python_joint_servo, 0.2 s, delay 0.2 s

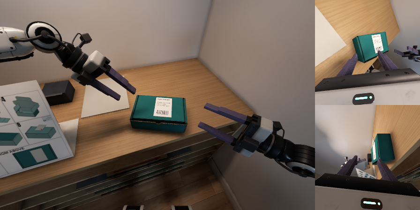R joints 50 89 -92 128 -131 -26 108, 403 -170 143, 60 79 -10, -19 2 -98, 80. L joints 110 52 -111 100 -54 55 27, 494 129 170, 9 -58 -81, -17 -81 56, 80. Torso joints 329. Base. Head 0 49. Camera 148 0 495, 66 0 -75, 0 -100 0
right.servo_j([0.867, 1.549, -1.613, 2.240, -2.284, -0.454, 1.893])
right.gripper.move(0.080)
left.servo_j([1.911, 0.913, -1.945, 1.743, -0.938, 0.957, 0.464])
left.gripper.move(0.080)
torso.move(0.329)
base.move(0.000, 0.000, 0.000)
head.move(0.001, 0.849)

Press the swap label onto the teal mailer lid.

finish()
